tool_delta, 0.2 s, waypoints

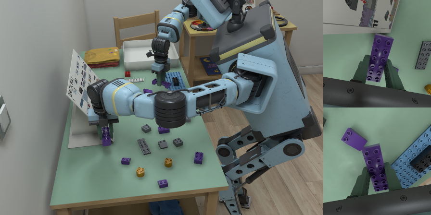R -12 826 1414, 0 100 0, 51 0 86, 30. L -230 800 955, 0 100 -1, 99 0 16, 30. Base. Camera 893, -1 57 82, 100 1 0

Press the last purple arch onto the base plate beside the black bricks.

R510561499500500530470 L510506497499501504470 B500500500
